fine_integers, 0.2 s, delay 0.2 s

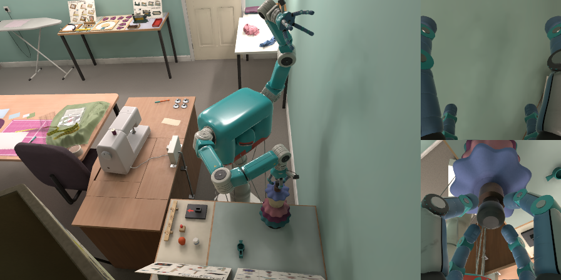R 441 -119 1131, 0 0 -100, -56 -83 0, 39, tips 0 -26 123, 27 0 123, 0 27 123, -26 0 123. L 310 107 1799, 98 -14 -13, -6 -89 46, 126, tips 0 73 123, 73 0 123, 0 -73 123, -73 0 123. Base. Camera 980 -837 2326, -60 39 -70, 63 77 -11
44088,-11905,113086,30026,-9132,-11,3941,0,-2615,12279,2663,0,12315,0,2665,12295,-2641,0,12340,30958,10746,179904,20730,3578,17502,12610,0,7273,12312,7278,0,12309,0,-7279,12309,-7279,0,12308,0,0,0

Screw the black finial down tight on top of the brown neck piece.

44090,-12003,113164,30226,-8445,-24,3916,0,-2625,12278,2752,0,12312,0,2676,12290,-2629,0,12345,30948,10760,179900,20730,3582,17497,12610,0,7273,12311,7281,0,12307,0,-7281,12308,-7280,0,12308,4,-2,3
